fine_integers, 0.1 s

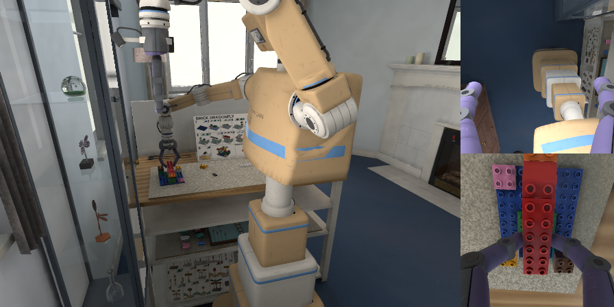R 392 -539 89, 1 0 -100, 100 6 1, 25, tips 0 -21 145, 0 20 146. L 397 182 545, 4 0 -100, 0 -100 0, 126, tips 0 75 146, 0 -74 147. Base. Camera 384 795 641, -22 -91 -35, -97 24 -1
39239,-53942,8882,21451,22863,44,2475,0,-2137,14545,0,1998,14626,39724,18220,54492,-31402,1,-684,12610,0,7454,14602,0,-7407,14654,0,0,0

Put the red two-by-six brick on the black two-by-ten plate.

39325,-53780,8781,21441,22871,71,991,0,378,13394,0,-1511,12757,39746,18201,54510,-31402,2,-702,12610,0,7454,14602,0,-7407,14654,4,0,0
